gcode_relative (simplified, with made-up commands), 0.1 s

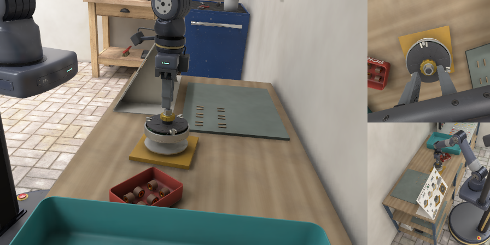R 569 -90 143, 0 0 -100, -17 98 0, 34. Base. Camera 796 -797 445, -22 87 -44, 96 28 7

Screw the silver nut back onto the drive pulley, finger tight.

G91 G1 X-7.7 Y1.2 Z17.4 A0.0 B0.0 C0.0 S73.6
